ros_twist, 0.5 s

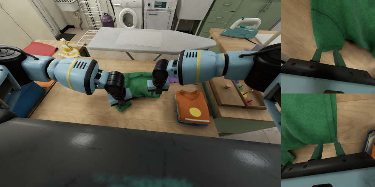R 485 -55 833, 0 0 -100, 15 -99 0, 36. L 393 130 832, 0 0 -100, 46 -89 0, 36. Base. Head 6 57. Camera 168 7 1332, 54 5 -84, 10 -100 0

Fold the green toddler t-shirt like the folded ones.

right_twist: {linear: {x: 0.007, y: 0.002, z: -0.028}, angular: {x: 0.00, y: 0.00, z: -0.06}}
right_gripper: {position: 0.036}
left_twist: {linear: {x: -0.001, y: 0.000, z: -0.031}, angular: {x: 0.00, y: 0.00, z: 0.04}}
left_gripper: {position: 0.036}
cmd_vel: {linear: {x: 0.000, y: 0.000}, angular: {z: 0.000}}
head: {pan: 0.00, tilt: 0.00}
